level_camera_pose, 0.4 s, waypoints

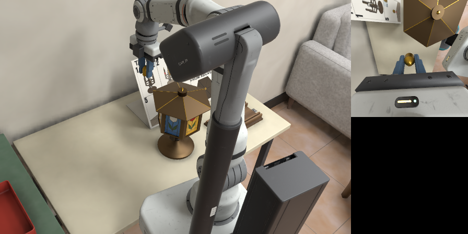R -44 714 1011, 0 100 0, 73 0 -69, 25. Base. Camera 1826, 5 67 74, 100 -8 0
R489679503500600500573500431025 B500500500

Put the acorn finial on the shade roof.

R511678504500600500595500469021
